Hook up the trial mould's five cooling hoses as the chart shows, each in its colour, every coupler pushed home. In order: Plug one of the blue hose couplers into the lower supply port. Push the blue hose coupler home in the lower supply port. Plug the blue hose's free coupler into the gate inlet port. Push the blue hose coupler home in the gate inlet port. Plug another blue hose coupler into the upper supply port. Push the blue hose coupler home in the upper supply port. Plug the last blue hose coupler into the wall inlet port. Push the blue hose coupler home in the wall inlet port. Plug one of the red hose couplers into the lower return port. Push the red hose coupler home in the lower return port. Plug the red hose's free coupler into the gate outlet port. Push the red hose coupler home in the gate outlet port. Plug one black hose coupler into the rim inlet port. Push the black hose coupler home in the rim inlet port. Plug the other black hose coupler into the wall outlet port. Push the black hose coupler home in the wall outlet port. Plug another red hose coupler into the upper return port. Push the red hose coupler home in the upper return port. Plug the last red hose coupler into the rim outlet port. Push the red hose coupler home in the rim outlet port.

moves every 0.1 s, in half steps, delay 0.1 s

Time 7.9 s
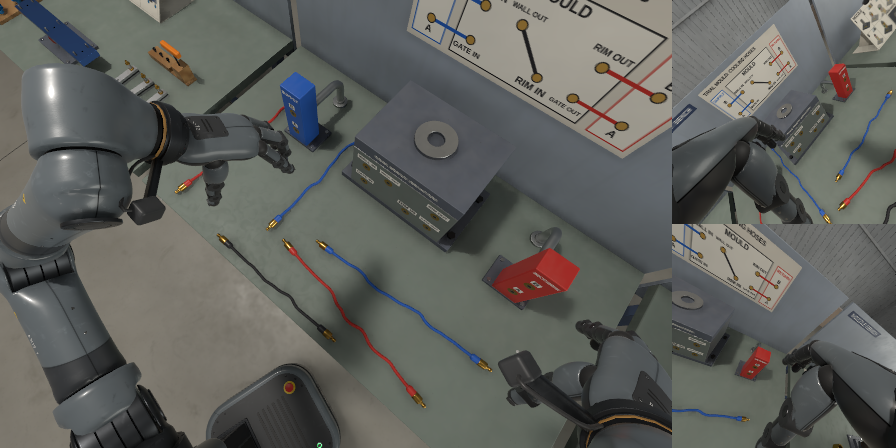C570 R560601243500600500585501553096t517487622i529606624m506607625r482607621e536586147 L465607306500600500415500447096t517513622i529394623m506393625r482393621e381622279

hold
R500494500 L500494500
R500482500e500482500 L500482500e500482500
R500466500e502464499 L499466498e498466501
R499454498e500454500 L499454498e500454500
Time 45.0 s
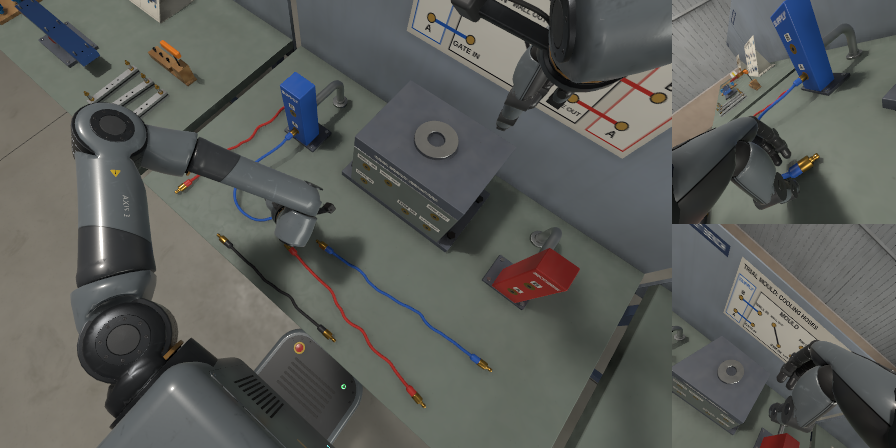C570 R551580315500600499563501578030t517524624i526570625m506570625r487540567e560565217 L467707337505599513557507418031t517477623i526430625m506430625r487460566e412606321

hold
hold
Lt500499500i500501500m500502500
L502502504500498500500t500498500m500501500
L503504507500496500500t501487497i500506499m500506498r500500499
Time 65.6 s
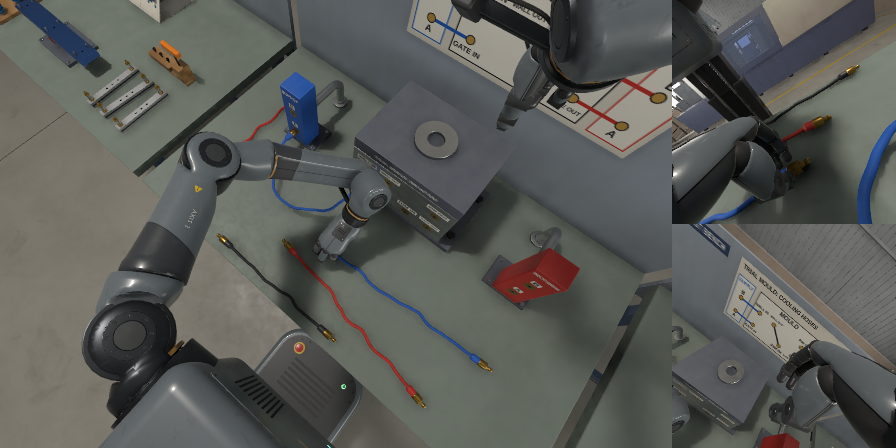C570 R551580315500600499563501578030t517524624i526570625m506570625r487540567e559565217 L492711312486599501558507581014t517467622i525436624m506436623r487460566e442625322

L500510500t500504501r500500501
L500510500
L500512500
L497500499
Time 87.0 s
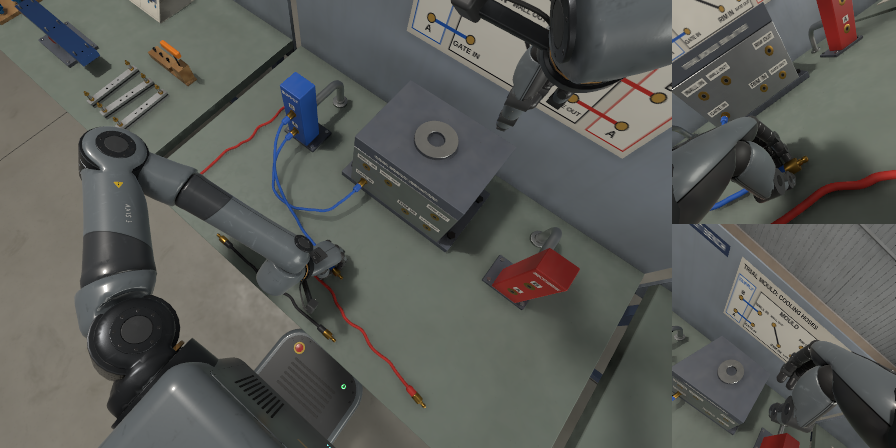C570 R551580315500600499563501578030t517524624i526570625m506570625r487540567e559565217 L496712297513599496428507431012t516467623i525439624m506439624r487460561e406618319

L498442512495488504500
L502440519491476508500
L502452525484460513500r500499498
L502464530480452513500
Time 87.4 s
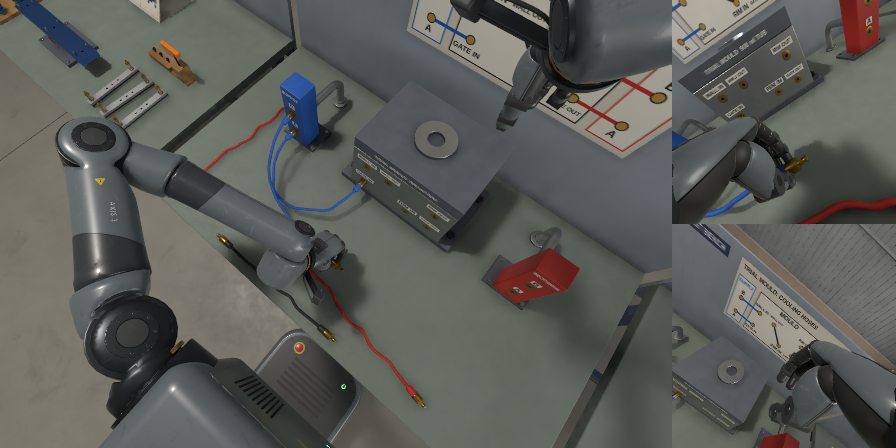C570 R551580315500600500563500578030t517524624i526570625m506570625r487540567e559565217 L496700300509599493439500421012t516467623i525439624m506439624r487460558e405611319

L501470532477450512500
L500472535476450510500r500498499
L500474535475450509500
L500476535475450507500
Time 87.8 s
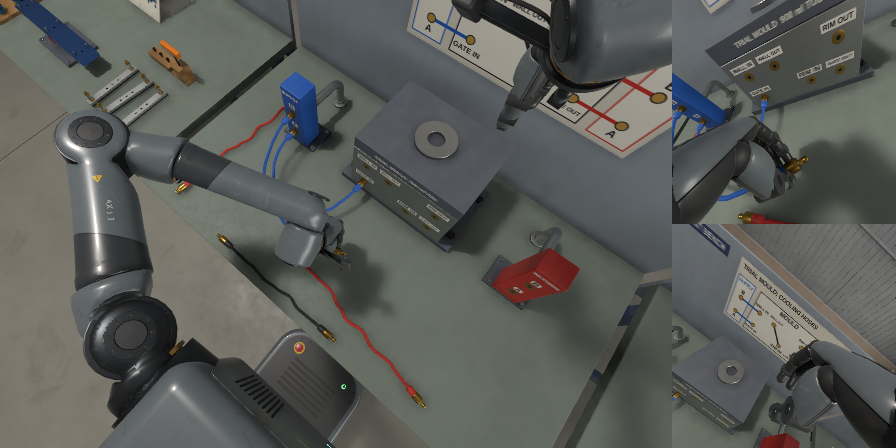C570 R551580316500600499563501578030t517524624i526570625m506570625r487540567e559565217 L496694307507597478473480406012t516467623i525439624m506439624r486458556e407608319

L498478536476450504500
L499480538476452500500
L497480538475452498500e491490495
L496480537474450496500
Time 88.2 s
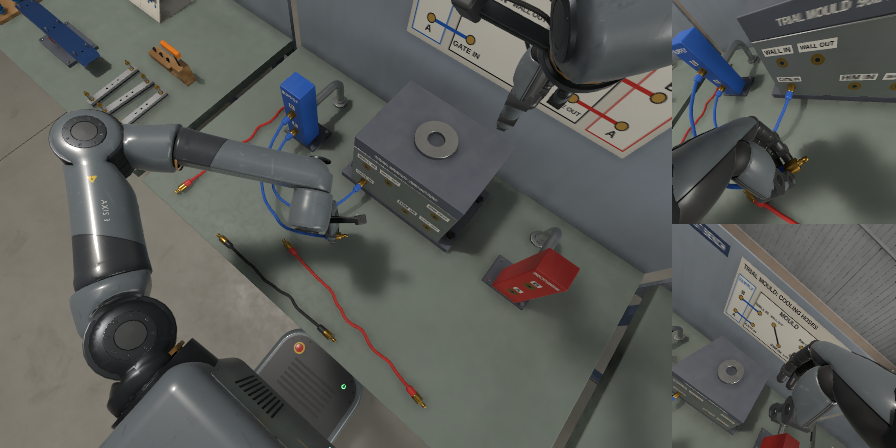C570 R551580315500600500563501578030t517524624i526570625m506570625r487540567e559565217 L496689314517592463509462408012t516467623i525439624m506439624r486457556e406608319

L496480537475450493500
L495482535477450492500
L495482535478450490500
L496484537479450487500
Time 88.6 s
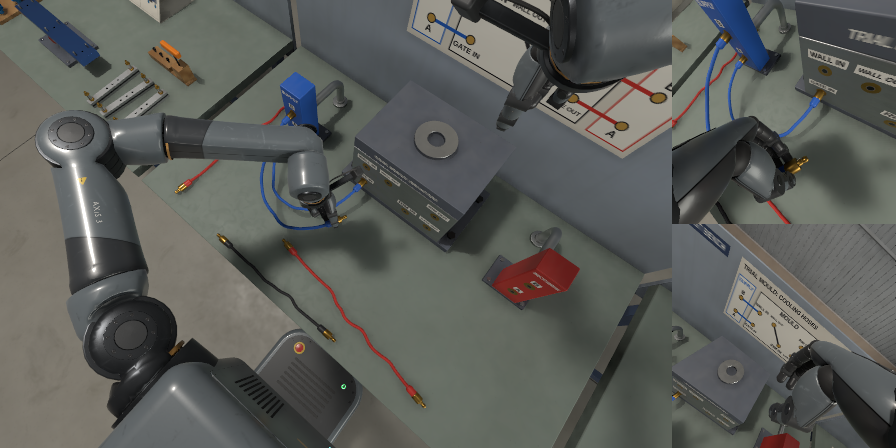C570 R551580315500600500563501578030t517524624i526570625m506570625r487540567e559565217 L496684322537582457538445426012t516467623i525439624m506439624r486457556e403606318

L499486538480450485500
L503492542485458485500
L508496549491470489500
L512504543495482493500
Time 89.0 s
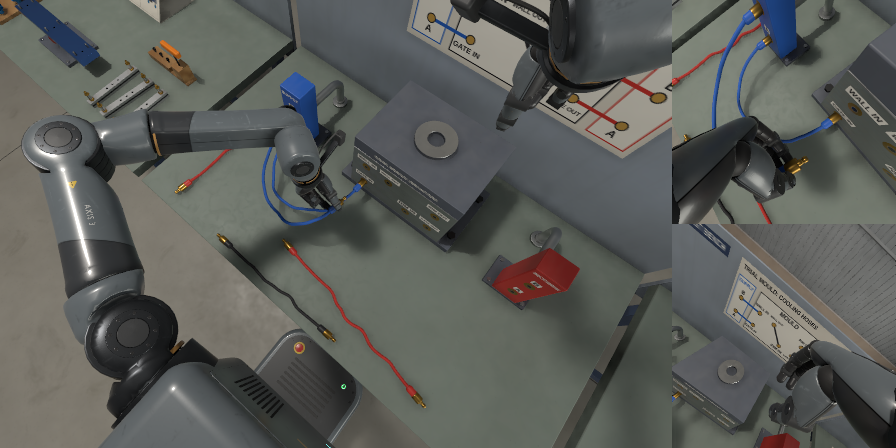C570 R551580315500600500563501578030t517524624i526570625m506570625r487540567e559565217 L497681332559572463553431450012t516467623i525439624m506439624r486457556e399607316

L514512527
L510512513500498500500
L503506503500500500500
hold
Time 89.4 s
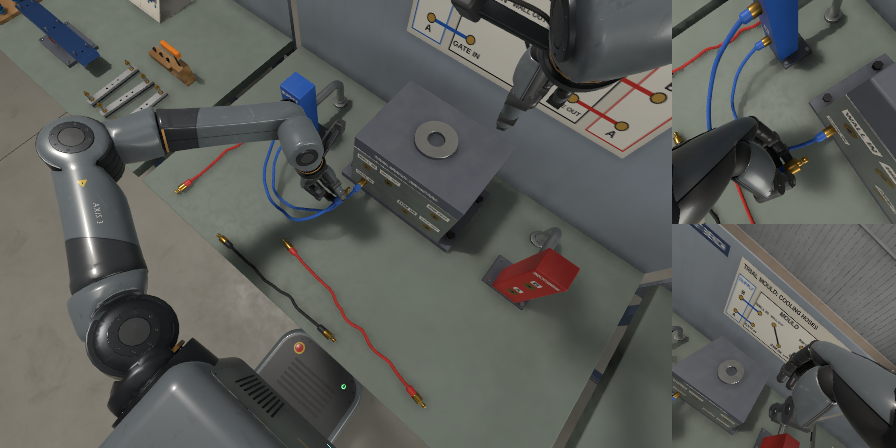C570 R551580316500600499563501578030t517524624i526570625m506570625r487540567e559565217 L500683337562570465554429454012t516467623i525439624m506439624r486457556e401609317

hold
hold
hold
hold
L512492517497496503500
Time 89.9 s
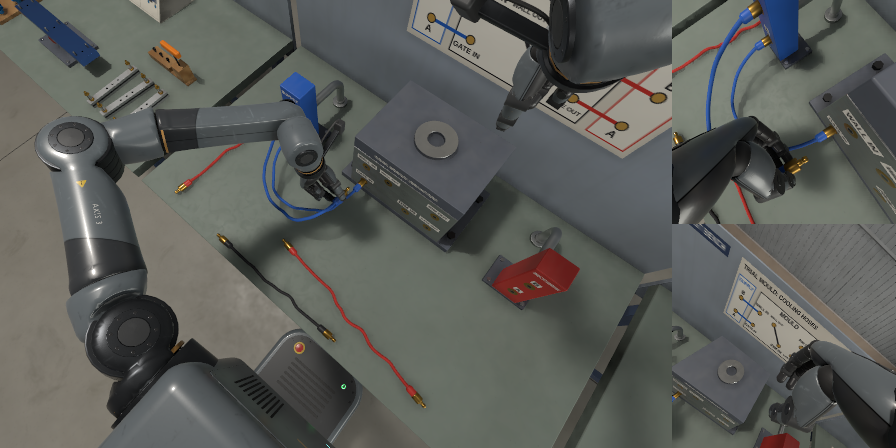C570 R551580315500600499563501578030t517524624i526570625m506570625r487540567e559565217 L499683337562570465554429454012t516467623i525439624m506439624r486457556e401609317

L523484534493494505500
L534488542
L534498542
L527500532
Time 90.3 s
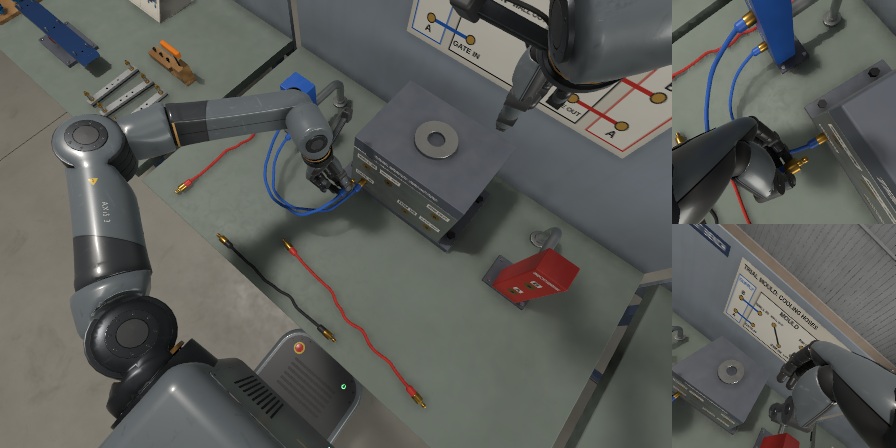C570 R551580315500600500563500578030t517524624i526570625m506570625r487540567e559565217 L503681343562570465556429458012t516467623i525439624m506439624r486457556e407611319

L518500521
L508498509
hold
hold
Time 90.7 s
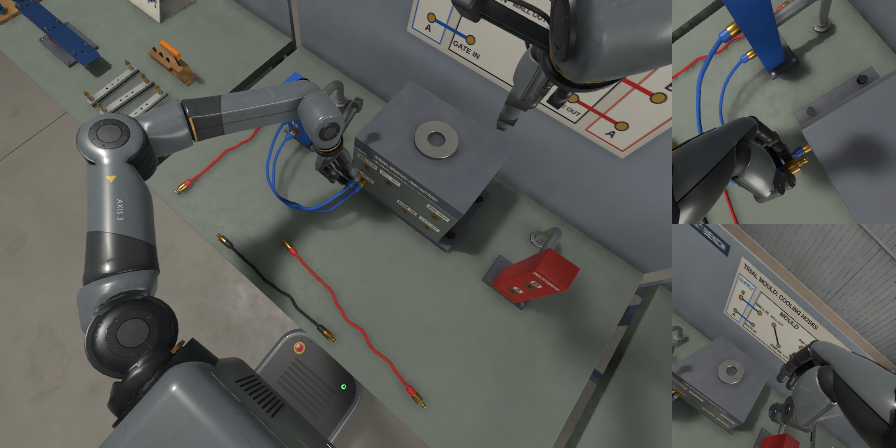C570 R551580316500600499563501578030t517524624i526570625m506570625r487540567e559565217 L508681348562570464556429458012t516467623i525439624m506439624r486457556e412612321

hold
hold
L503500503
L505500507e510494502
L508500508
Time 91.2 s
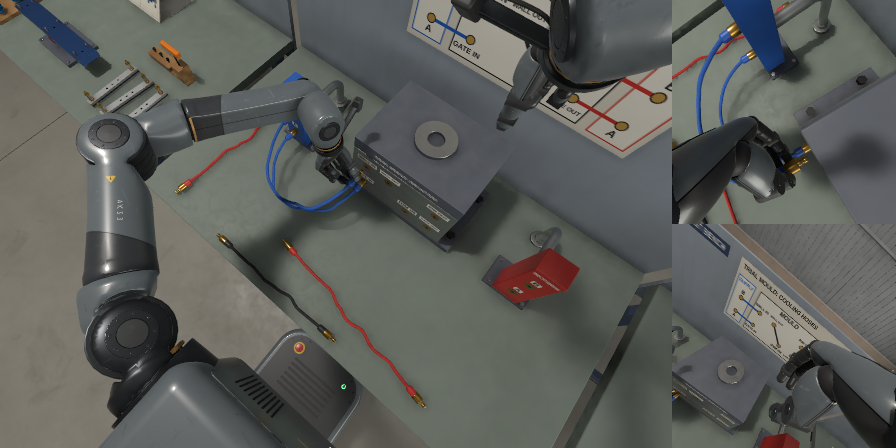C570 R551580315500600499563501578030t517524624i526570625m506570625r487540567e559565217 L508681348562570465556429458012t516467623i525439624m506439624r486457556e412612321

L508500508
L508500508
L507500510
L506500508
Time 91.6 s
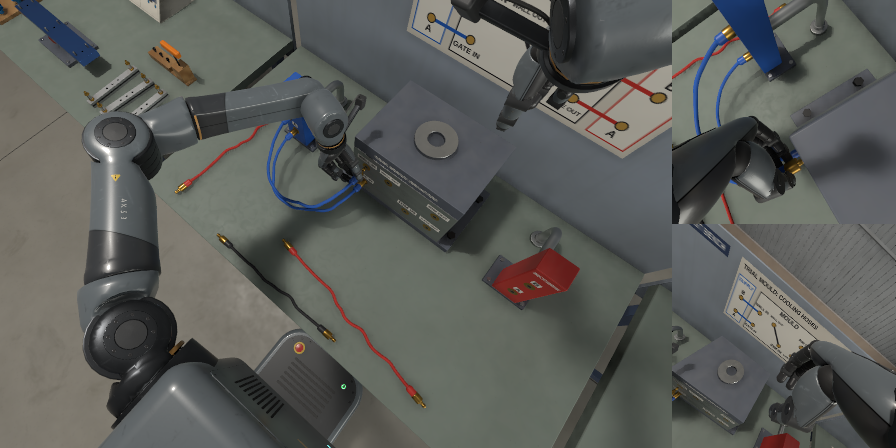C570 R551580315500600499563501578030t517524624i526570625m506570625r487540567e559565217 L510681350562570465556429458012t516467623i525439624m506439624r486457556e414612322

L508500508
L508498509
L507498510
L509498511
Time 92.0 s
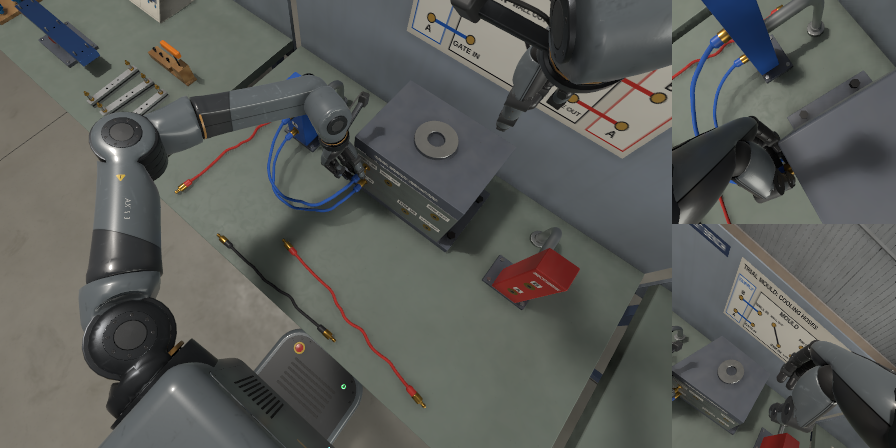C570 R551580315500600500563500578030t517524624i526570625m506570625r487540567e559565217 L511681351562570464556429458012t515467623i525439624m506439624r486457556e416613322

L510500513t508465483m500518491
L513500514
L510498513
L500500500500500500500
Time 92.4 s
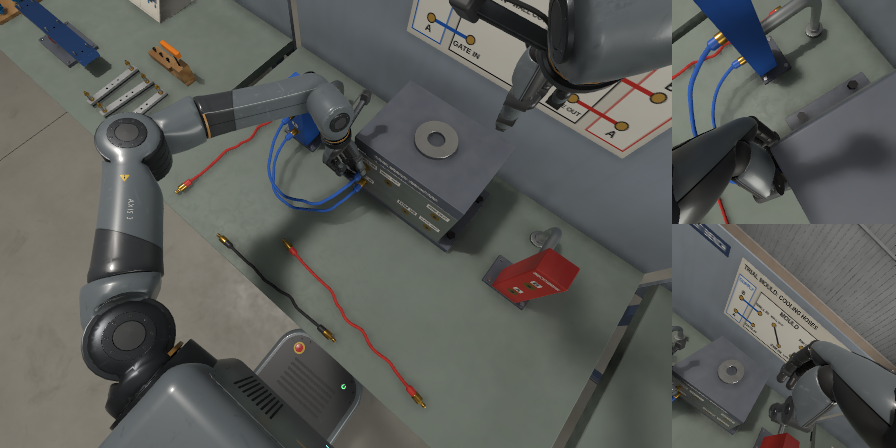C570 R551580315500600500563500578030t517524624i526570625m506570625r487540567e559565217 L512681353561570464557429458012t515467623i525439624m506439624r486457556e418613322

L500500500
L501502502
hold
hold
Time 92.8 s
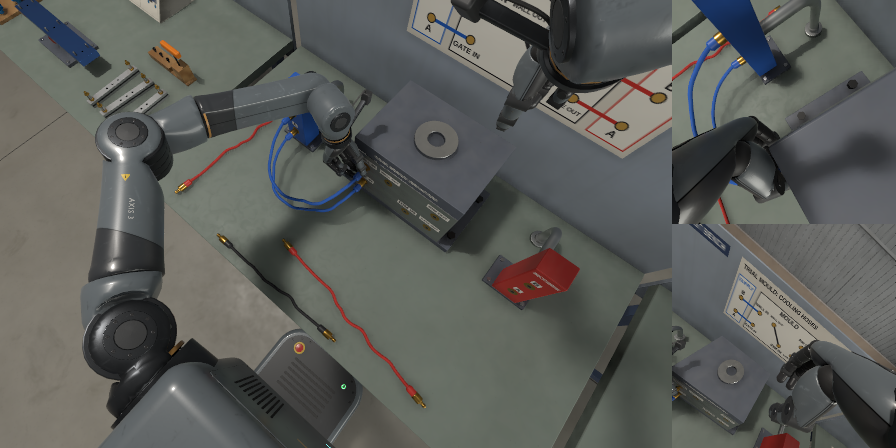C570 R551580315500600499563501578030t517524624i526570625m506570625r487540567e559565217 L512681353561570464557429458012t516467623i525439624m506439624r486457556e418613322

hold
Lt505473489i499514495m500514494
L501500502502498499500t502490497i500505498m500505498
Lt500501500i500499500m500499500
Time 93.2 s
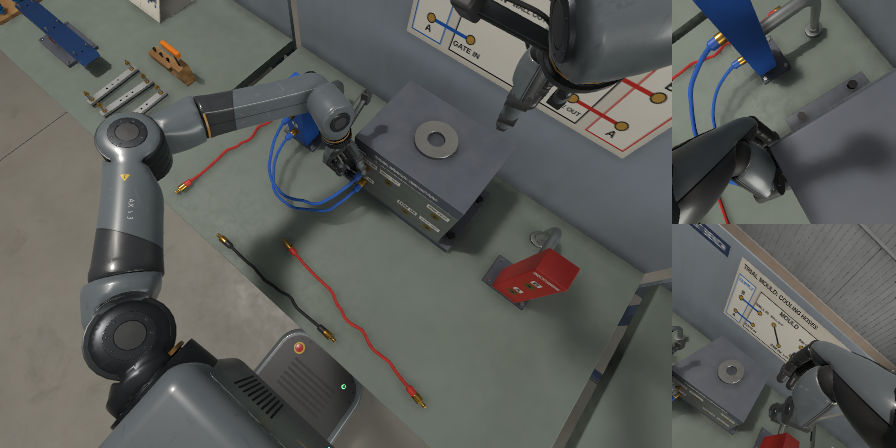C570 R551580315500600500563500578030t517524624i526570625m506570625r487540567e559565217 L512681353561570464557429458012t516467623i525439624m506439624r486457556e418613322

Lt500501500i500499500m500499500
Lt500501500i500498500m500498500
Lt500501500i500498500m500498500
Lt501501500i500498500
hold
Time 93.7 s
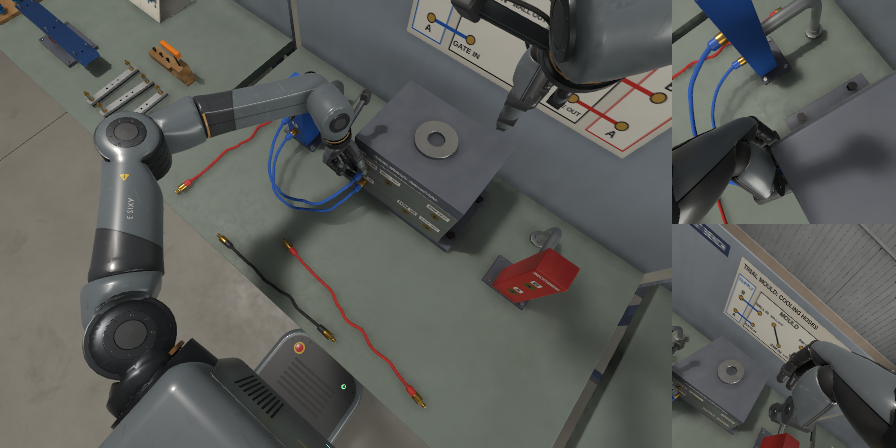C570 R551580315500600499563501578030t517524624i526570625m506570625r487540567e559565217 L512681353562570465557429458017t516470623i525436624m506436625r486457556e417613322

Li500501500
L495500493t500501500i500501500r500502504
L488500483500502500500t500501500i500500501r500501505
L478502468502504499500i500499500r500501505
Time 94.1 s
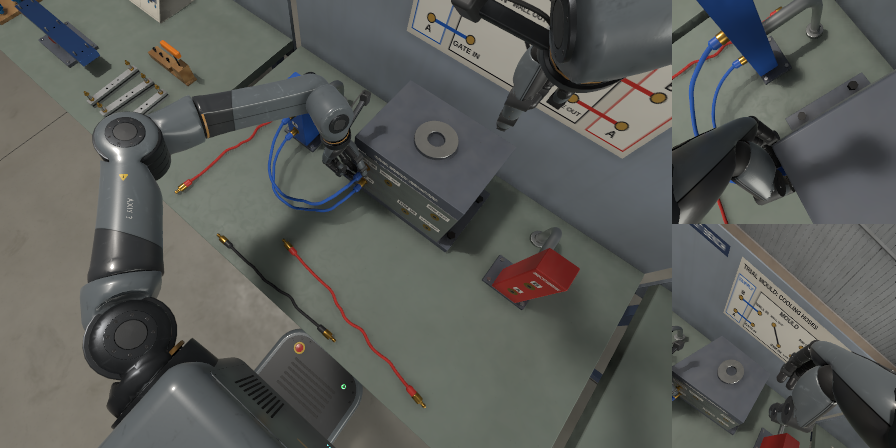C570 R551580315500600499563501578030t517524624i526570625m506570625r487540567e559565217 L512681352562570465557429458019t516471623i525436624m506435625r487458558e417613322

L471502458505506496500r500501505
L480502469r500501505
L491500489r500501504
hold
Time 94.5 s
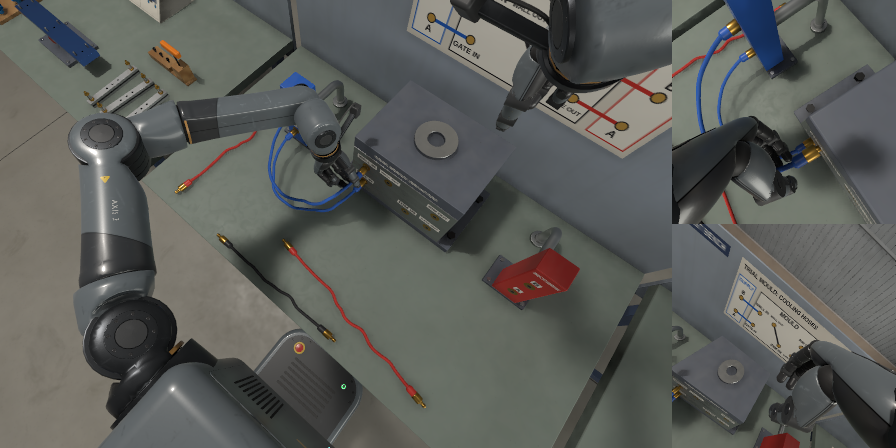C570 R551580315500600500563501578030t517524624i526570625m506570625r487540567e559565217 L507682345562570465554429454020t516471623i525435624m506435625r487459565e410611320

Lr500500501
Lr500500501
hold
Lt501496500i500503500m500505500
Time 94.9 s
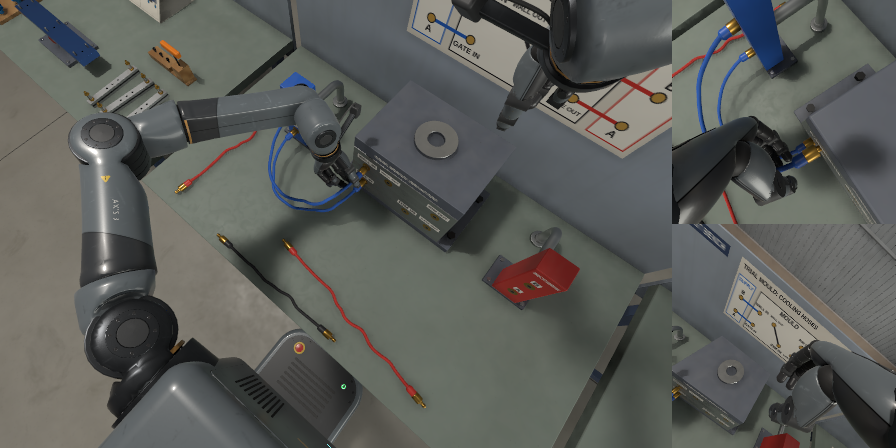C570 R551580316500600499563501578030t517524624i526570625m506570625r487540567e559565217 L507682346562570465554429454020t516471623i525435624m506435625r487460566e410611320

Lt501495500i500504500
Lm500506499
L502500499t500496500i500504500m500506499
Lt500496500i500504500m500506499
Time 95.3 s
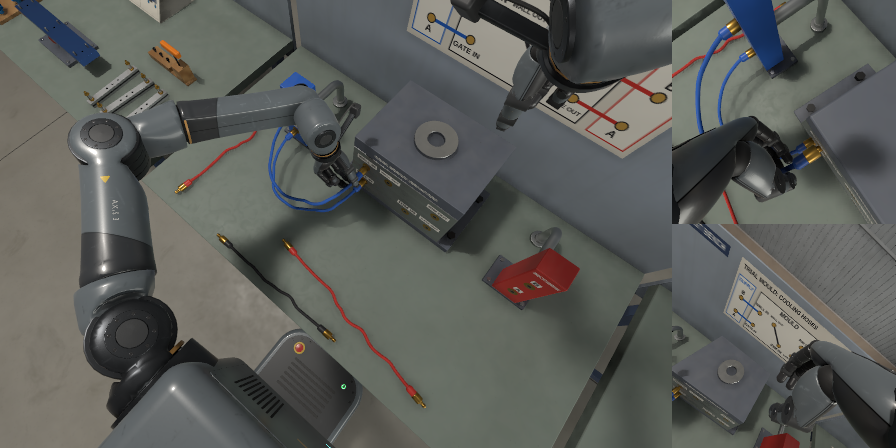C570 R551580315500600499563501578030t517524624i526570625m506570625r487540567e559565217 L507682346562570465554429454011t517467623i525439624m506440625r487460566e410611320

Lt500496500i500504500m500505500
Lt500496500i500504500m500505500
Lt500495500i500505500m500506500
Lt500494500m500507499
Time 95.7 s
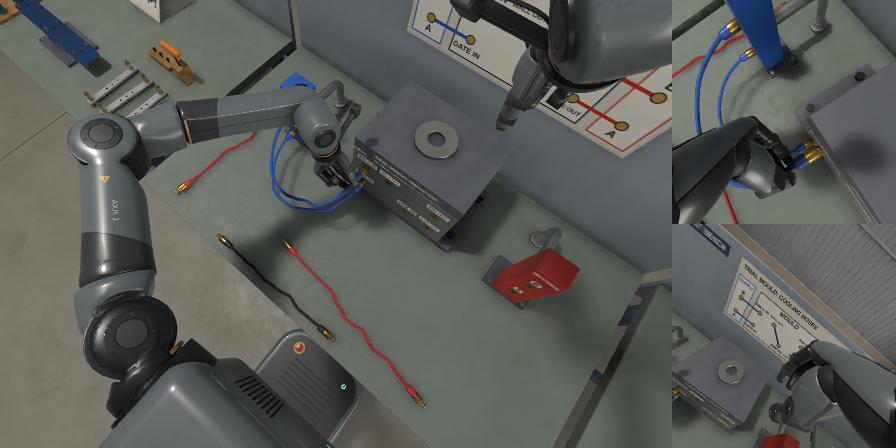C570 R551580315500600499563501578030t517524624i526570625m506570625r487540567e559565217 L507682346562570465554429454006t517465624i524442625m506443626r487460566e410611320

Lt500498500i499506500m500505499
Lt500498499i499507499m500502498
hold
Lt501481495i499508497m500509496r500500499
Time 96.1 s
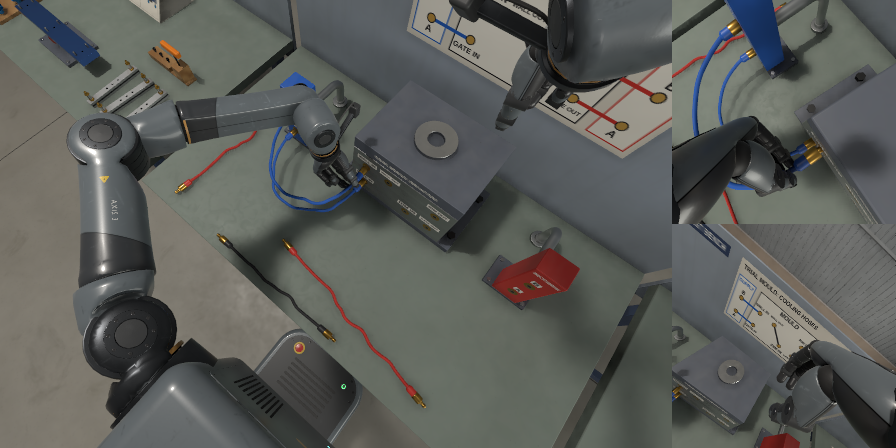C570 R551580316500600499563501578030t517524624i526570625m506570625r487540567e559565217 L507682346562570465554429454006t517467625i524446626m506444626r487460566e410611320

Lt503467487i499514493m500516492r500500497
Lt506455478i498520490m500522488
Lt506457477i498522489r500500497
L503500503r500500497
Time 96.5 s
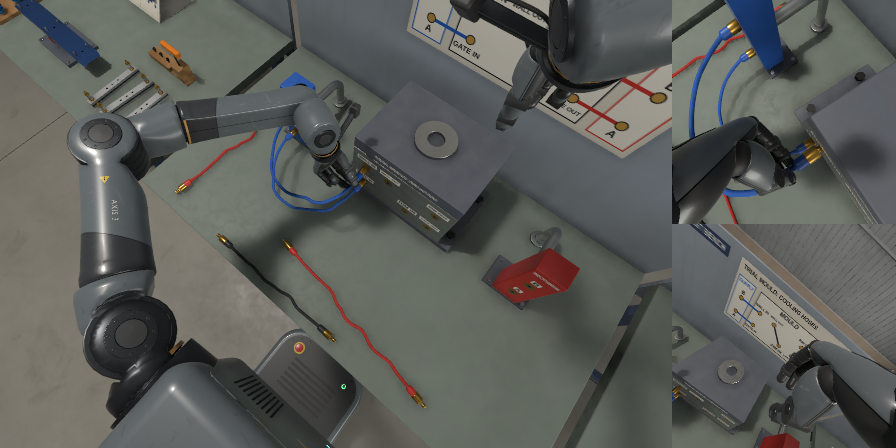C570 R551580315500600500563501578030t517524624i526570625m506570625r487540567e559565217 L507682346562570465554429454002t517464625i524445626m506447625r487459564e410611320

L508498509
L513498516r500500497
L516496521r500500497
L519496524
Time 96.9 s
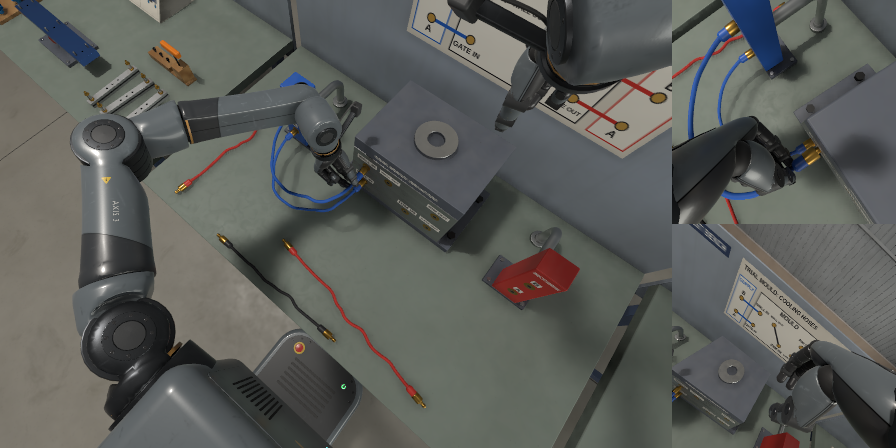C570 R550580315500600500563500578030t517524624i526570625m506570625r487540567e559565217 L507682346561570464554429455002t517464624i524444626m506447625r487459561e411612321

L521498528r500499497
L522498525
L518496523
Lt506459478r500499499
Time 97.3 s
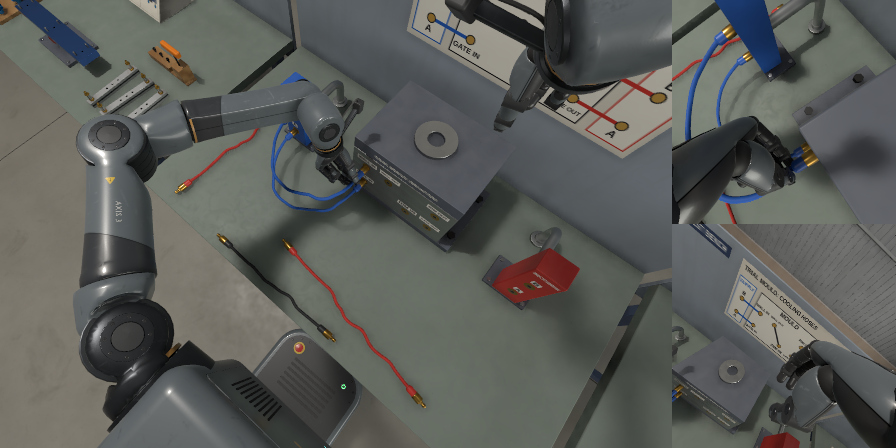C570 R550579315500600500563500578030t517524624i526570625m506570625r487540567e559565217 L508682348561570463555429455001t516463624i524444626m506447625r487459557e413613321

hold
R512506508 Lr500499499
hold
R508506509
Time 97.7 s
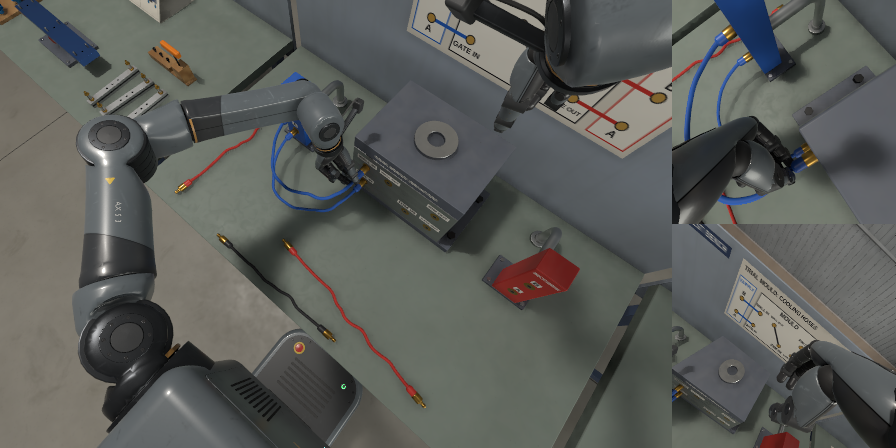C570 R550579314500600500563500578030t517524624i526570625m506570625r487540567e559565217 L508682348561571463555430455001t516463624i524444626m506447625r486457556e413613321

L515496515
L507498506
R509504507 L500500496
L499500494
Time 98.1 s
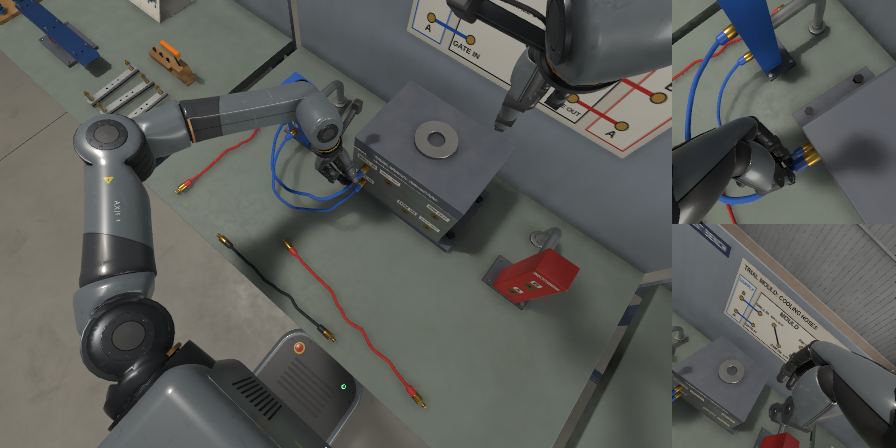C570 R551580315500600500563500578030t517524624i526570625m506570625r487540567e559565217 L507682348561570464554429454001t516463624i524444626m506447625r486457556e412612321

L499498494
R499500498 L498498494
R497500499
hold
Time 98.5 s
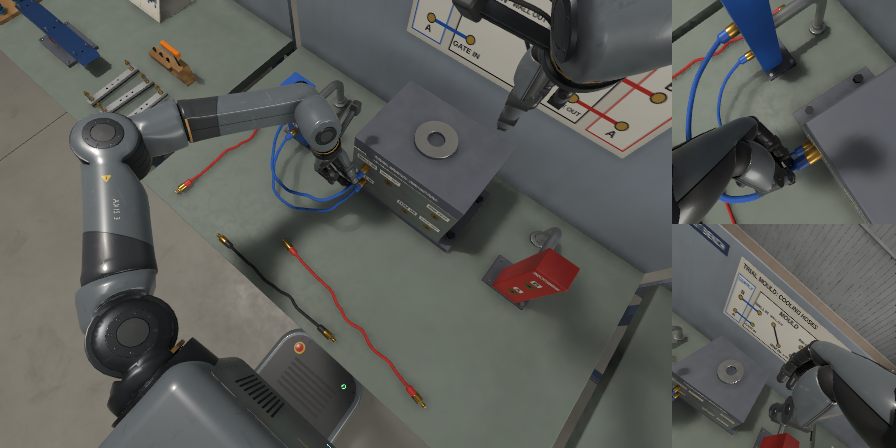C570 R551580315500600499563501578030t517524624i526570625m506570625r487540567e559565217 L507681347562570465554429454001t516463624i524444626m506447625r486457556e410611321

hold
R499508492 L500500500t506461480i498521490m500518489r500500501
R497520482 L503500501t503477490i499510495m500506494r500501504
R497540468 Lt501501497i501494498m500491498r500502508
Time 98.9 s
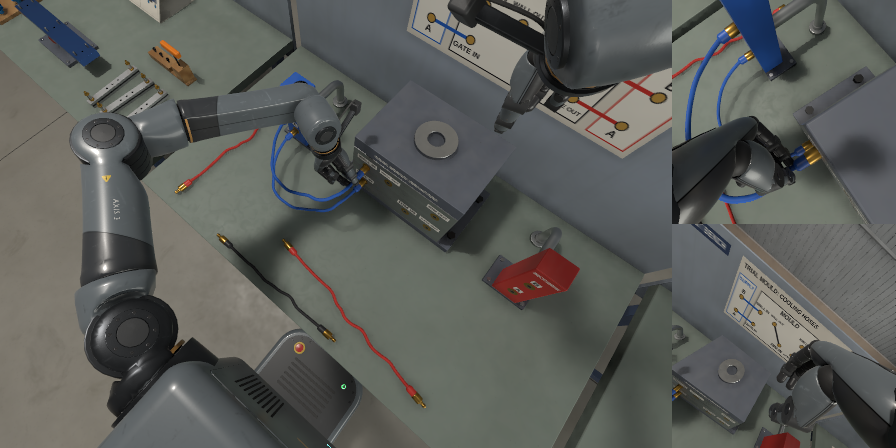C570 R551582315500600499563501578030t517524624i526570625m506570625r487540567e560565216 L507682347562570465554429454001t516463624i524444626m506447625r486457556e410612321

R498558455500502500500 L500498500t500513499i501487499m500484499r500501507
R497578443500516500500 L494494502t500516500i501486499m500484500r500500506
R496588434501530502500 L486484504t500515501m500486501r500501504
R494582437501544502500 L474466500t500506500i500496500m500496500
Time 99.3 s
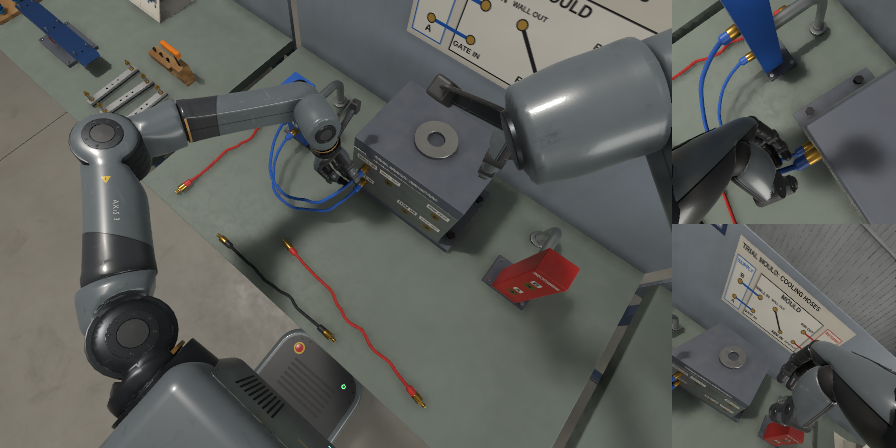C570 R550596304500600500569500573030t517524624i526570625m506570625r487540567e567568207 L507681348562570465554429454027t517474623i526431624m506431624r487459565e410611320

R494572446501552502500 L463450496501502502500t500501500
R493562453502556499500 L456432480508510509500t500498500i500501500m500503500
R495558459500556500500 L454426465517516519500i500501500
R496554460500556500500e489494516 L459444455518516521500t500499500
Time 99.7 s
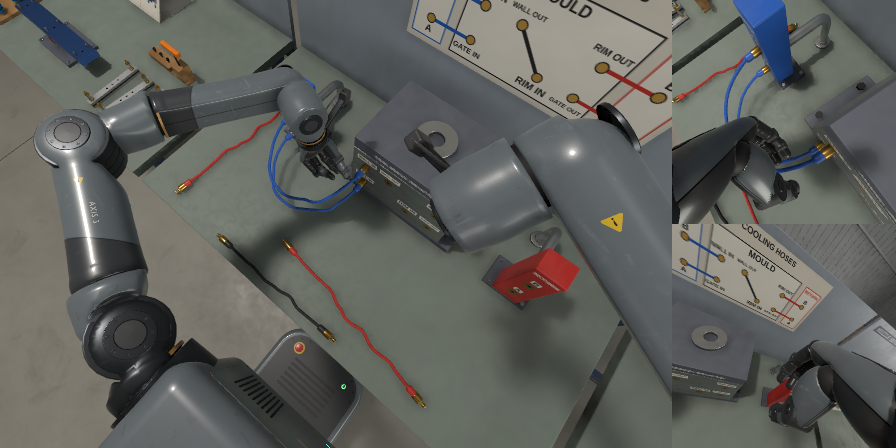C570 R548611293500600502591499541030t517524624i526570625m506570625r487540567e570568203 L498669345557574465555434449032t517477623i526429624m506429624r487460567e403606318

R498554460502556499500e488496518 L461470451515514520500
R496556460502556499500e486490517 L471488463509510511500
R493558459500554500500e474478516 L482496477504506505500
R494556461499554498500e470474515 L491500489
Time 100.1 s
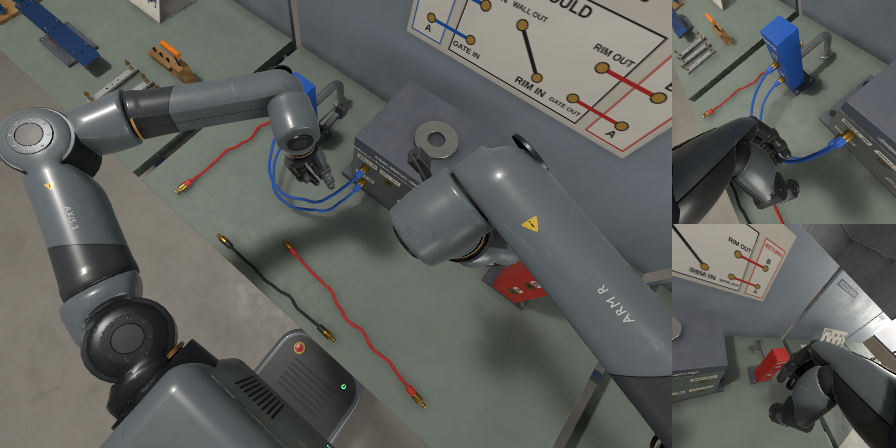C570 R548624284501600504600499500030t517524624i526570625m506570625r487540567e568567206 L491663336546583469557446438030t517477623i526430624m506430624r487460567e398600314

R494554461501556497500e471478519
R496554460502556499500e479490522 L500500500
R498556460500556500500e479492522
R498556460499556498500e485500522
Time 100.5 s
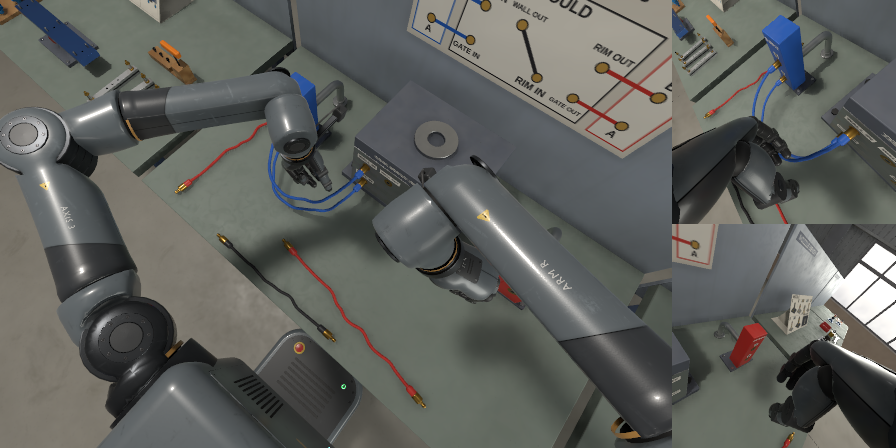C570 R547636275504600504591498459030t517524624i526570625m506570625r487540567e562563209 L490663335545584469556446437030t517477623i526430624m506430624r487460567e397599313

R495556459501556497500e499512522
R493556459500556500500e509522520
R496556460500556500500
R498556460499554498500
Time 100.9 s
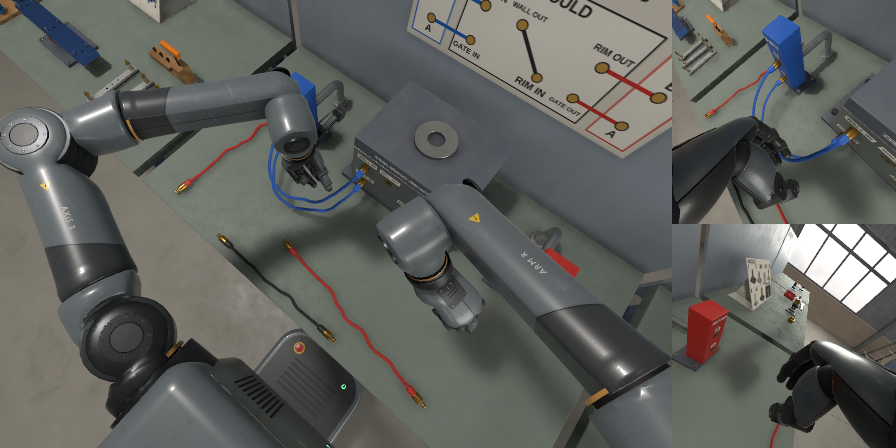C570 R545650265507600501562497421030t517524624i526570625m506570625r487540567e562566215 L490663335545584469556446437030t517477623i526430624m506430624r487460567e397599313

R498556460499554498500
R496556460499556498500
R496556460499556498500
R496554460499554498500
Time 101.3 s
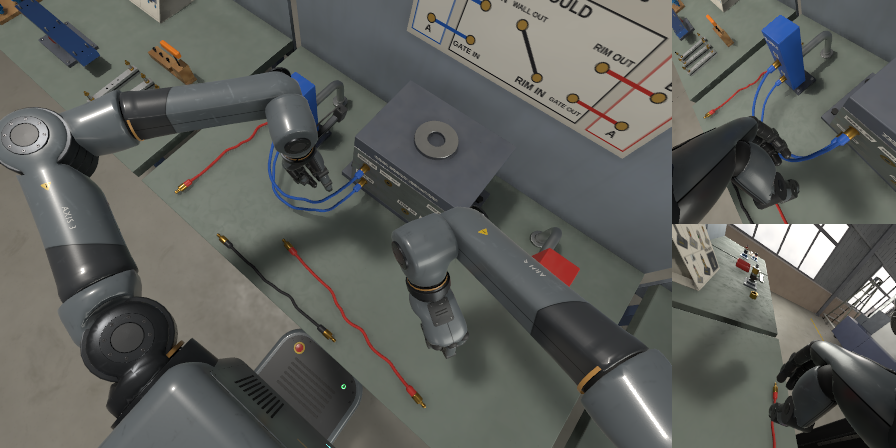C570 R545661257509600498529495405030t517524624i526570625m506570625r487540567e565571216 L490663335545584469556446437030t517477623i526430624m506430624r487460567e397599313

R498556460500556500500
R498556460500556500500
R496556460500554500500
R496554460497554499500
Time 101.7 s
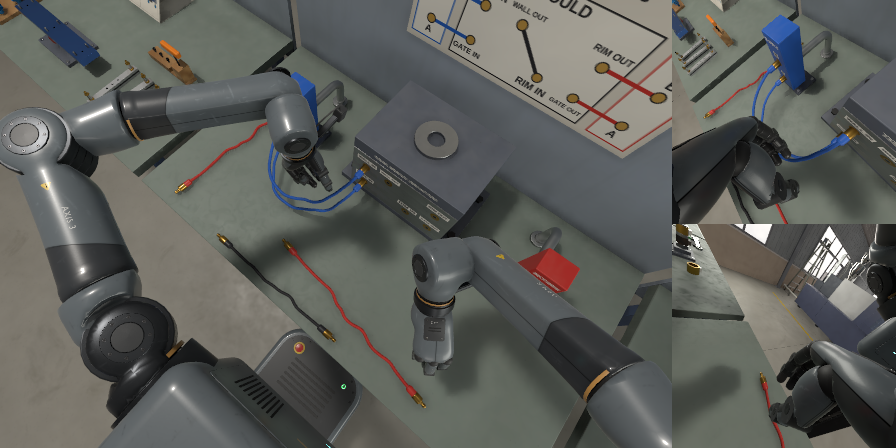C570 R544673248508599494488495401030t517524624i526570625m506570625r487540567e571578214 L490663335545584469556446437030t517477623i526430624m506430624r487460567e397599313

R497556458497556499500
R498556460500556500500
R496560456500554500500e538548451
R496572450498552501500e540558446
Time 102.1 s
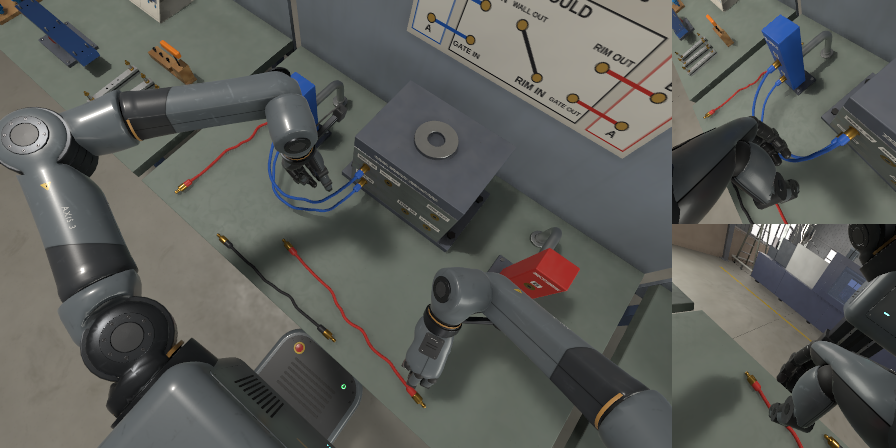C570 R543685239506599489448494415030t517524624i526570625m506570625r487540567e578586208 L490663335545584469556446437030t517477623i526430624m506430624r487460567e397599313

R495580443498548501500e536564443
R497578447500532500500e526556454
R497568453500516500500e517548469
R495548469e511538480
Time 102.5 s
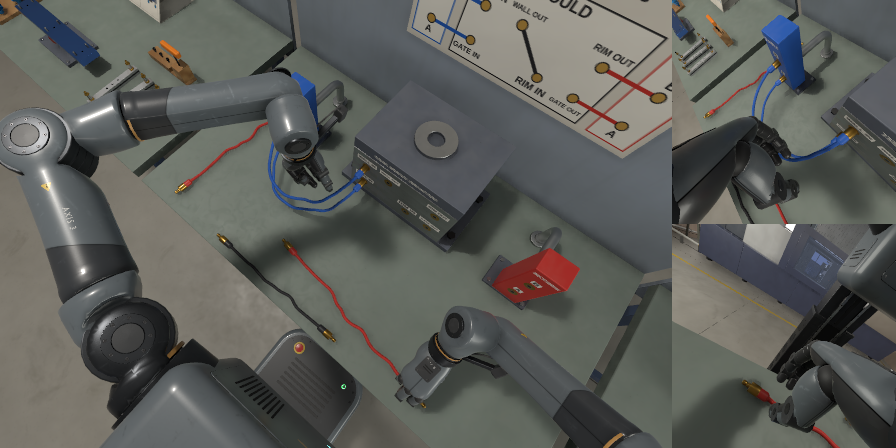C570 R542702228503599487425493434030t517524624i526570625m506570625r487540567e585599197 L490663335545584469556446437030t517477623i526430624m506430624r487460567e397600313

R497528482e507526486
R499512492
hold
R500502500
